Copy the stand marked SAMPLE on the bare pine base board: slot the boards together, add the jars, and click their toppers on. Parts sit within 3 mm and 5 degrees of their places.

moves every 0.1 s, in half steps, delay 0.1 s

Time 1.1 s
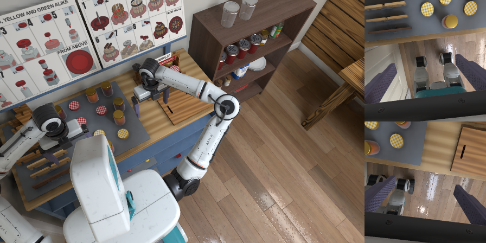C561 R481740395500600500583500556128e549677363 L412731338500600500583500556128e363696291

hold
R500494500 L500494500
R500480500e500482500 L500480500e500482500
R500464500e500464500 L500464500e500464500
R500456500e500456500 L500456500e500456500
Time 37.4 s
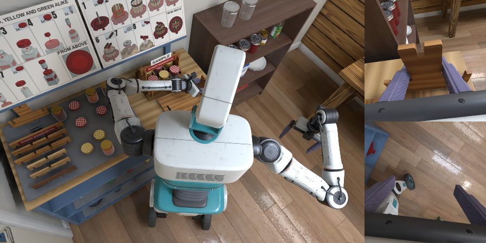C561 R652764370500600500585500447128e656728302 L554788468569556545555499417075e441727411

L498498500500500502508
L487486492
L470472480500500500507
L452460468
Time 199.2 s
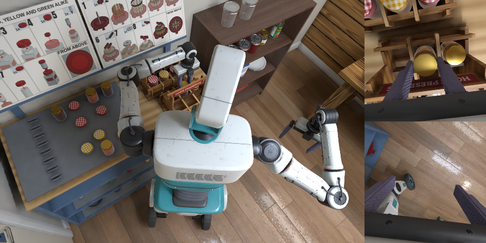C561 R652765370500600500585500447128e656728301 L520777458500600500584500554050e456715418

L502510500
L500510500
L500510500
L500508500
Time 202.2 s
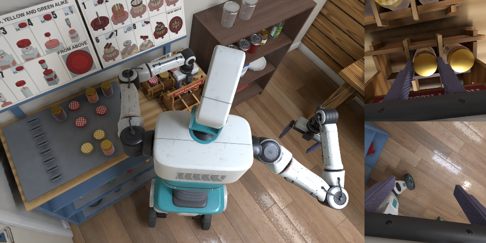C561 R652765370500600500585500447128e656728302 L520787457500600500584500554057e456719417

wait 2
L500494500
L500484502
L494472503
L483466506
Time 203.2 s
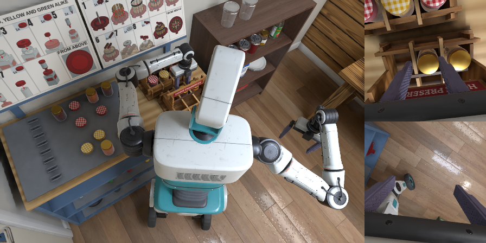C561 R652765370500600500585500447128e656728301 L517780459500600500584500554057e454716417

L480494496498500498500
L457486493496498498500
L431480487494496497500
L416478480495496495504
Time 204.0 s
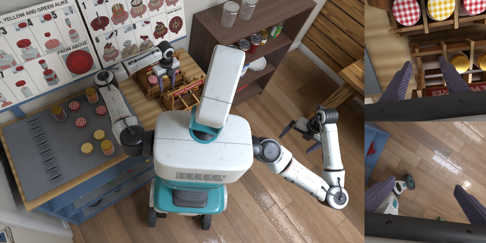C561 R652765370500600500585500447128e656728301 L492775449505600495583499556061e427715406

L419498438494498497500
L421500436492498497503
L421502436492498497500
L421502436494498497504
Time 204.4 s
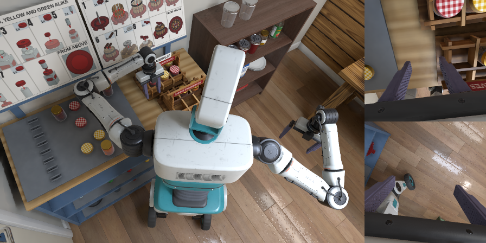C561 R652765370500600500585500447128e656728301 L474775436507599491582499558060e410715391

L423500434494498497500
L424498432492498497500
L428498431492498497500
L430500429494498497500
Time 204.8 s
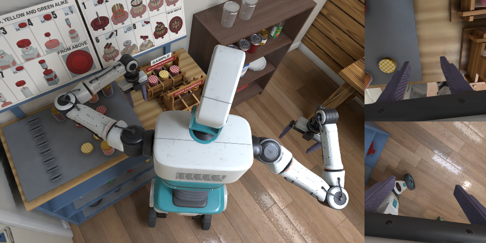C561 R652765370500600500585500447128e656728301 L455774419511599487581499559064e398713372

L433504423
L437506420496498500500
L442508418494498497500
L444508417494498497500
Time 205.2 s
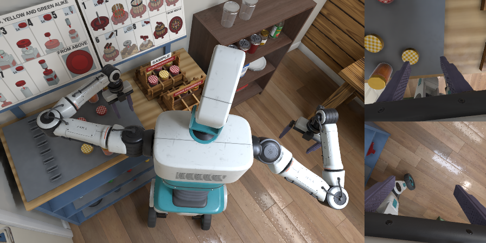C561 R652765370500600500585500447128e656728301 L443775404512598485580499560064e392708349

L446508417494498497500e499476395
L448508415
L452512414
L458516412498498500500
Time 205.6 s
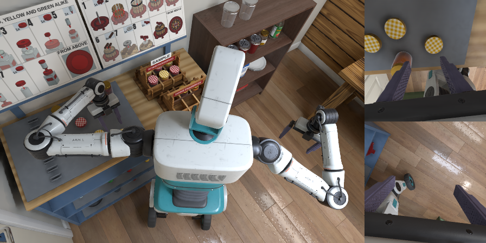C561 R652765370500600500585500447128e656728302 L431777386514598483579499561064e394701325

L469516428e526480423
L480514449
L491508475
hold
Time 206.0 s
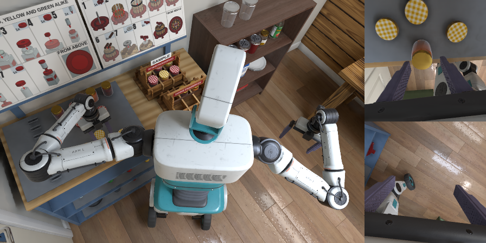C561 R652765370500600500585500447128e656727301 L425781372515597483578499562064e398697312

L500500500
hold
hold
L500508498
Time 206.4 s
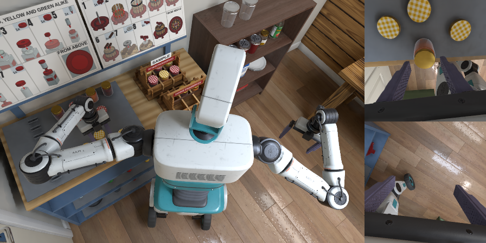C561 R652765370500600500585500447128e656727301 L425781372515597483579499562064e398697312

L500516496
L502526496
L504532497500502502497
L504528497498502502508
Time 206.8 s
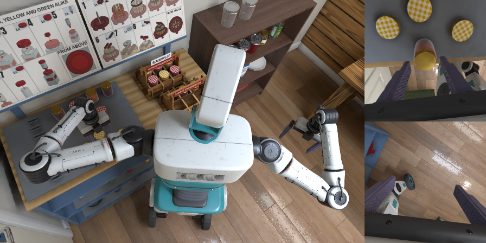C561 R652765370500600500585500447128e656727301 L425785371514597482579500562064e398697313

L502518496
L500510498
hold
L500500500500500500497
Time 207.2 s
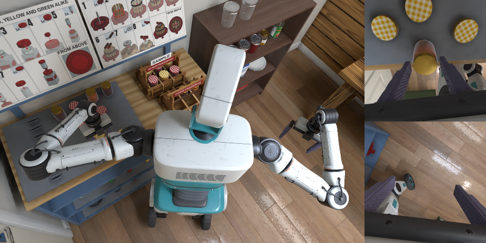C561 R652765370500600500585500447128e656727301 L426789370514597481579501561062e397697315

hold
hold
L500500500500500500496
L502500500500500500508
L502500500500500500497
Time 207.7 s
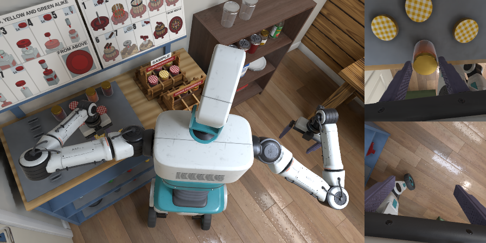C561 R652765370500600500585500447128e656727301 L426789370514597481579501561058e397697315

L500500500
hold
hold
L500500500500500500497
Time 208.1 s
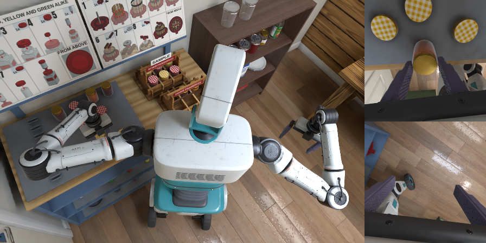C561 R652765370500600500585500447128e656727301 L426789370514597481579501561055e397697315

hold
L500500500500500500497
hold
hold
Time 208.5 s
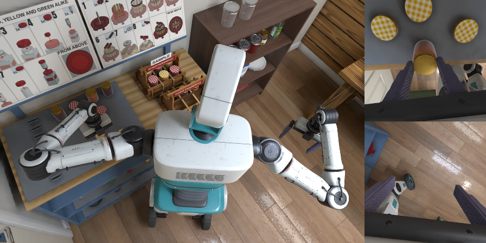C561 R652765370500600500585500447128e656727301 L426789370514597481579501561051e397697315

hold
L500482504500500500494
L500462514
L504448535500504500500e492516519
L507442557500506500500
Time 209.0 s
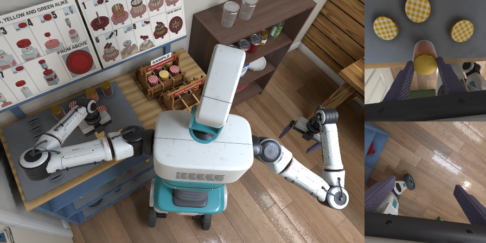C561 R652765370500600500585500447128e656728301 L426782374513597481580501560050e397698316

L517452573500508498500
L527464578500510498500
L534474581500508498500
L538480583500508500500
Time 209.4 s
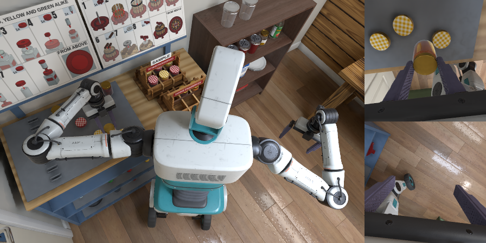C561 R652764370500600500585500447128e656728302 L431773390513597480583500555050e392704335

L542484582500508500500
L545486578500508498500
L549488575502510498500e514516596
L554490571502510498500
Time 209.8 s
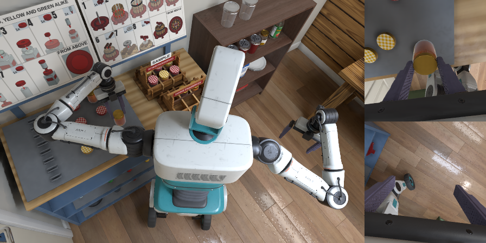C561 R652764370500600500585500447128e656728302 L441770408512597478587500549050e394710358

L558492568500512500500
L560492568500514500500
L564490568502514500500e541506590
L567490565502512498500
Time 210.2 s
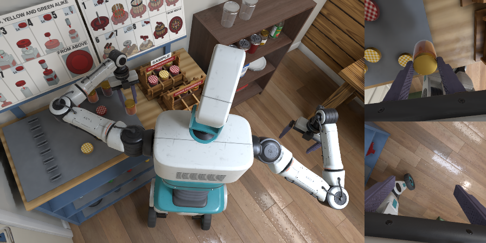C561 R652765370500600500585500447128e656727301 L455769423510597477592500540050e402713379

L565490560502512500500
L565494558502514500500
L568498557502514498500
L572500555500512498500
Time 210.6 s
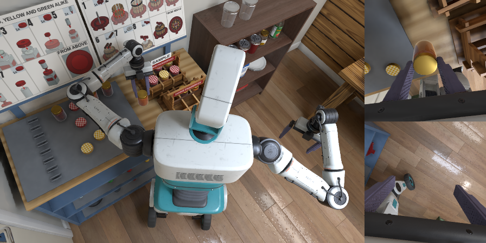C561 R652765370500600500585500447128e656727301 L470768436508597477595499531050e414714396

L574500551500512500500
L576500552502512500500
L578502552502510500500
L578502550502510500500e581490546
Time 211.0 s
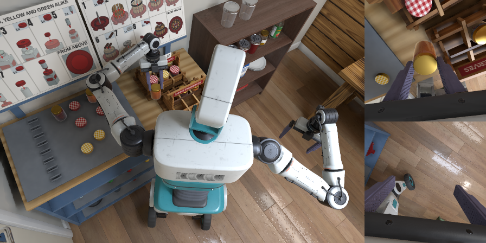C561 R652765370500600500585500447128e656727301 L486768447506597475597500522050e432714409

L582502540
L580502524502502498500
L556502501
L530502486
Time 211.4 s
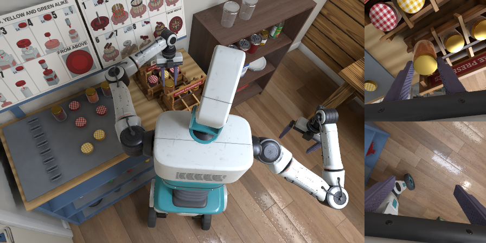C561 R652765370500600500585500447128e656728302 L502769452505597476598500519050e446713416

L516502482
L510500487
L505498493
hold
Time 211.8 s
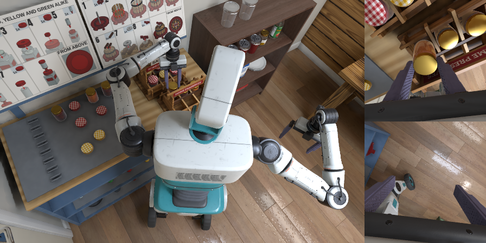C561 R652765370500600500585500447128e656728302 L505769449506597476598499520050e446714415

hold
hold
L500500498
L499500494
L499500490502500500500
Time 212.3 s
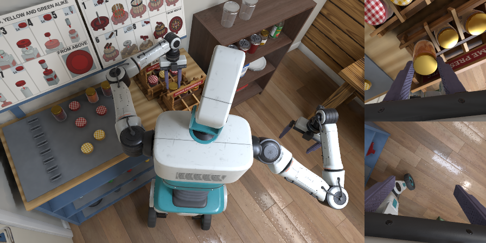C561 R652765370500600500585500447128e656728302 L505770449506597476598499519050e445714415

L499500490
L499504494
L498508498
L500510500
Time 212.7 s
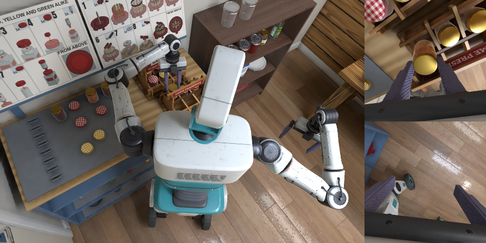C561 R652765370500600500585500447128e656728302 L505771447506597477598499520050e444715415

L500510500
L502510500
L502510500
L502510498
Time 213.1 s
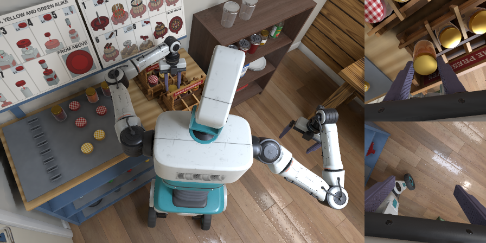C561 R652765370500600500585500447128e656728302 L505773447506597477598499520050e444716415

L500510498
L500510500
L500510500
L500510500
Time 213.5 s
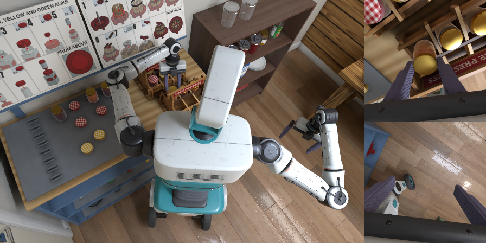C561 R652765370500600500585500447128e656728302 L505776447506597477598499520050e444718414

L500510500
L500510500
L500510500
L500508500e498496500
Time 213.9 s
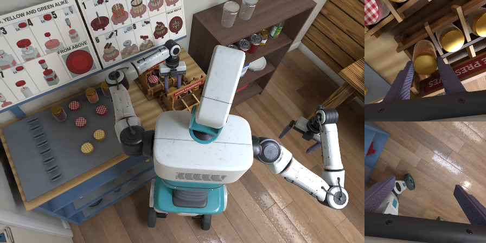C561 R652765370500600500585500447128e656728302 L505779447506597477598499519050e444719414

L500508500
L498510500
L500512498
L500508500
